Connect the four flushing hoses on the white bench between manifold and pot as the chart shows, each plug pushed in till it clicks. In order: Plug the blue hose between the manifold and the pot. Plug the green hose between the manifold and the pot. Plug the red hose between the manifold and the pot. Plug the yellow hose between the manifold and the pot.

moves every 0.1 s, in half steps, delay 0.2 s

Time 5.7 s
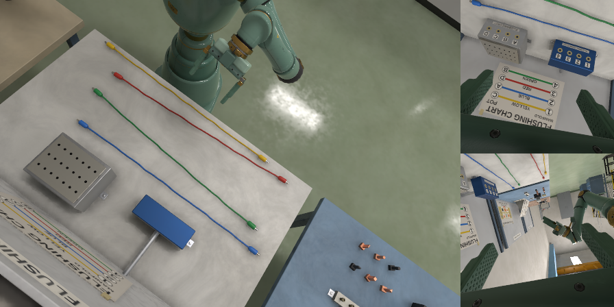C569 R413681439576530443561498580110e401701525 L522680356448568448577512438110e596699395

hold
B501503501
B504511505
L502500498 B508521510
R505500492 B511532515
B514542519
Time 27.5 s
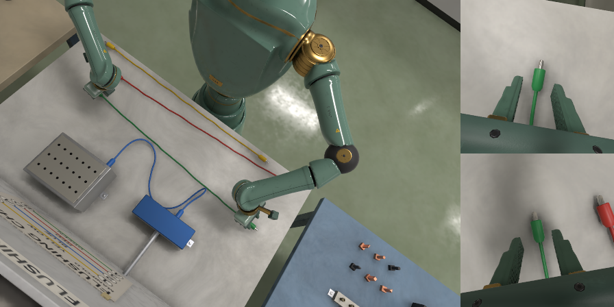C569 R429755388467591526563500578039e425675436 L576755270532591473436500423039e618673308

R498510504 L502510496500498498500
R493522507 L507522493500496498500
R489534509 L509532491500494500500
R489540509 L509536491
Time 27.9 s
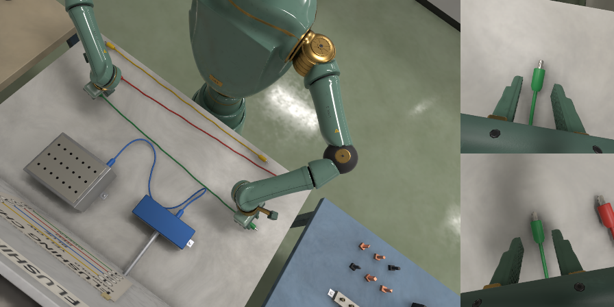C569 R429757388467591526563500578039e425675436 L576756269533591474437500422039e618674308

R491534509 L509534493
R493526507 L507524495498500500500
R496512504 L504512498
hold
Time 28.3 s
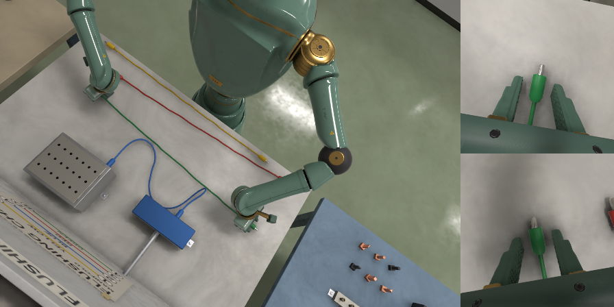C569 R426764390467591526563500578039e425679436 L578764267534591475439500421039e616678308

hold
R500500500500500500462 L500502500500500500462
hold
R500500500
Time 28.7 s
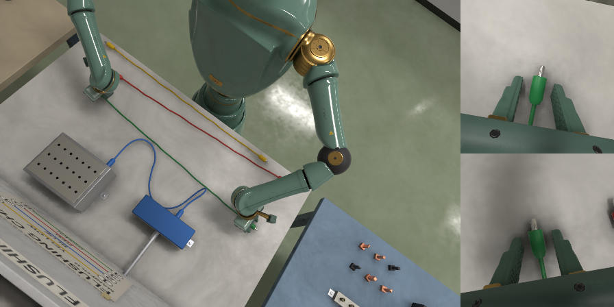C569 R426765390468591526563500578038e426680437 L578764267534590474439500421038e616678309

hold
hold
hold
R497478490498492500500 L494480499500508500500
R494456477498482500500 L484458498500516500500
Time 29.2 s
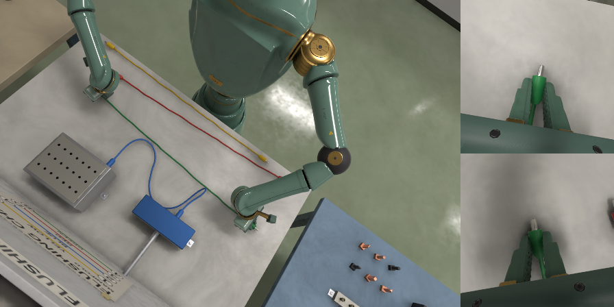C569 R426765390468591526562500578016e426680437 L578764267534590474439500421016e615678309

R496442463500468500500 L466442503500530500500
R503442454502456500500 L451442511502540500500
R507446444500450500500 L434446518502546500500
R514452437500448500500 L419452524500548500500
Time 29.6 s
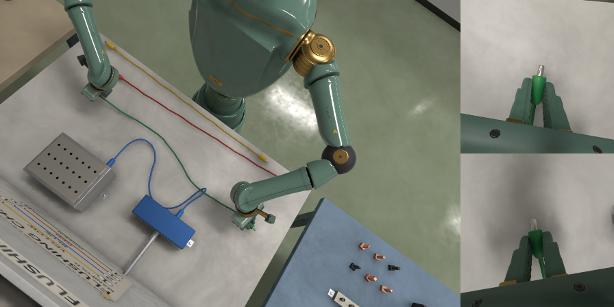C569 R425757385464591520548500587016e425676436 L573756268529590469427500432016e617674308

R521460432500448502500 L407458531500548500500
R525464426500448502500 L396464536500548500500
R528472424500448500500 L392472540500546500500
R530478421498448500500 L387478541500546500500
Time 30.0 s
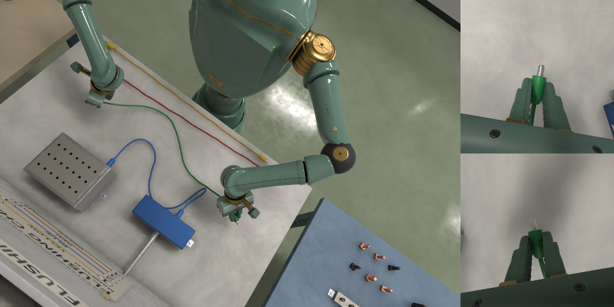C569 R428747371459591505513500599016e426669431 L555746273517591461408500460016e612669307

R532484421498448500500 L385484543500548500500
R534490423498448500500 L385490543500548500500
R534496425500448500500 L387498543502548500500
R533504427500446500500 L392504540502548500500
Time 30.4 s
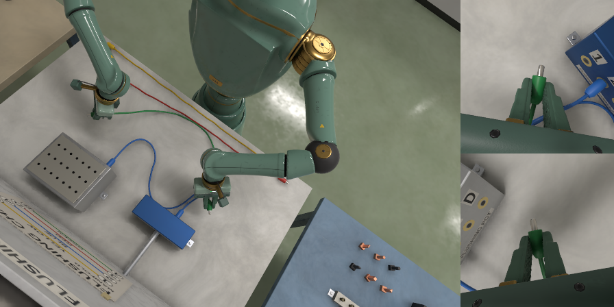C569 R434743354460591490475500597016e429666422 L531742282503590458400500494016e599666306

R529510431498448500500 L400512534500548502500
R526518436498448500500 L407518531500548502500
R522524444498448500500e509530487 L419524524500548502500
R515530451498450500500 L432530515500546500500
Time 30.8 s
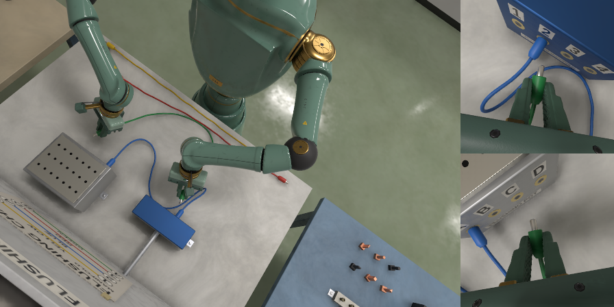C569 R441745339466591476441500581016e432667415 L509744289489591459404501528016e584668307

R506536462498464500500 L451534505500534500500
R501534474498478500500 L470532499500520502500
R499522488 L488522497500508502500
R498508498500498500500
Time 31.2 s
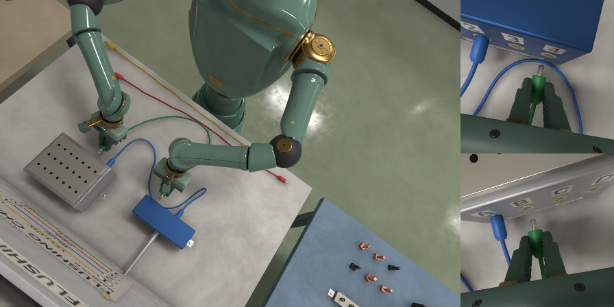C569 R443751329475591466419500559016e435673412 L496750292478591464416501554016e576673310

hold
hold
hold
hold
hold
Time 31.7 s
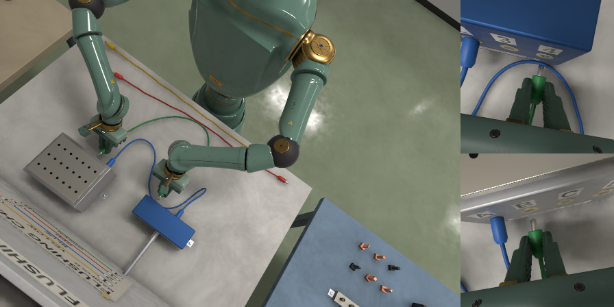C569 R443753329476591466418500557016e435675411 L495752292477591465417500555016e575675311

L502498498
hold
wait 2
R500502496 L496500500
R499504492 L490502499
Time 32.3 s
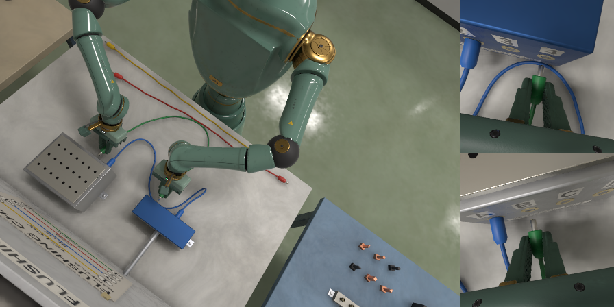C569 R443753329476591466418500557016e435675411 L495752291477591465417500555016e575675310

R497502492 L490502497
R497500494 L494500497
R497498494 L496498496
R495498491 L495498493
